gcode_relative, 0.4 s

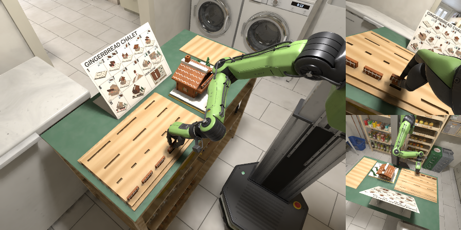R 340 -476 68, 17 -17 -97, -2 -99 17, 0, tips 15 36 124, 16 54 125, 6 44 65, -10 41 58. Base. Camera 707 -198 836, -50 -37 -78, -59 81 -1

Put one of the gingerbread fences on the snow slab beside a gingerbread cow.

G91 G1 X-0.4 Y0.4 Z45.8
M100 (thumb) -0.3 1.0 0.0
M100 (middle) 0.0 1.1 -0.7
M100 (ring) 0.0 1.0 -2.0
